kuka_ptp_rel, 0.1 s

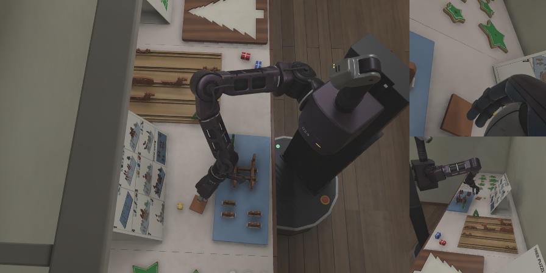R joints 109 28 -140 117 41 -50 100, 484 -97 72, -2 -12 -99, 97 22 -5, 18, tips 13 24 104, 20 55 105, 6 55 105, -8 34 55, -18 33 50. Torso joints 652. Base. Camera 702 163 1485, -23 -29 -93, -80 60 0

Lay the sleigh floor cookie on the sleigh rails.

PTP_REL {A1 -1.43, A2 1.36, A3 0.77, A4 -3.15, A5 0.13, A6 5.17, A7 -5.32}
GRIP(18.2)
SET_torso({t1 -0.8})
